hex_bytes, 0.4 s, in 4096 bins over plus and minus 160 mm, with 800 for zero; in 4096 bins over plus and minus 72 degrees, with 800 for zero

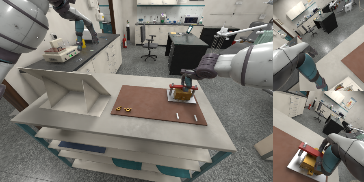R 312 418 545, -2 100 4, 18 -3 98, 6, tips 25 40 132, 28 78 134, 8 56 79. L -268 160 617, 0 100 0, -29 0 -96, 119, tips 21 14 152, 30 -130 154, 6 -130 154. Camera 508, 0 63 78, 100 0 0

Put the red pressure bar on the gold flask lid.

8018017F5800800800ED57EC7798327FB89B83C8008008007FE801800800800800000800800800800800800800800800
